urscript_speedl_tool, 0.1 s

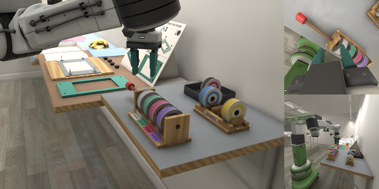R 8 244 808, 0 100 -2, 95 -1 -32, 47. Camera 383, 0 37 93, 100 -1 0

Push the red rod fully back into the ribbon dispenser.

speedl(in_tool([0.110, -0.079, 0.007, -0.02, 0.00, -0.74]), a=5)
rq_move(129)
